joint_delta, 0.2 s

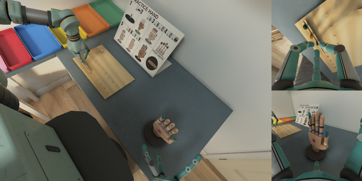R joints -26 42 -10 141 47 -12 110, 357 -145 164, 76 64 0, 56 -66 -50, 142, tips 0 -109 127, 96 55 129, -96 55 129. L joints 84 86 -103 107 -121 86 -3, 354 508 63, 0 -1 -100, 100 -1 0, 18, tips 0 17 147, 14 -8 147, -15 -9 147. Torso joints 356. Base. Camera 199 -54 690, 38 29 -88, 75 -65 11

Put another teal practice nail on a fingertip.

Rt500500500i500500500m500500500 L498499499501500497503503t500503500i503498500m498499500 B500500500
